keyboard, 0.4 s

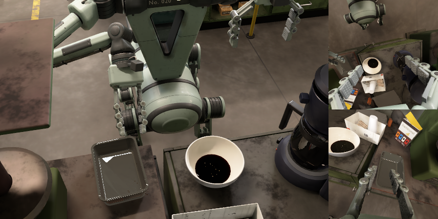R -85 670 558, 13 64 -76, -96 -13 -26, 40. L 218 466 643, 0 100 0, 98 0 19, 116. Camera 784, 0 73 68, 100 0 0

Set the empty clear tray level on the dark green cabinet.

R> a6 r41 w8
